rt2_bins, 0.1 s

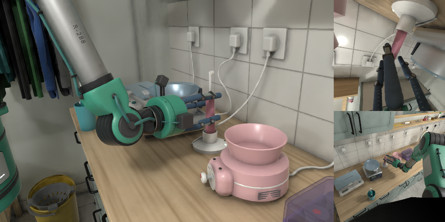R 754 286 136, 50 86 -12, -45 13 -89, 58. Camera 880 -399 388, -33 87 -35, 94 33 -7

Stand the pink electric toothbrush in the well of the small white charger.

0 127 126 129 128 128 128 139
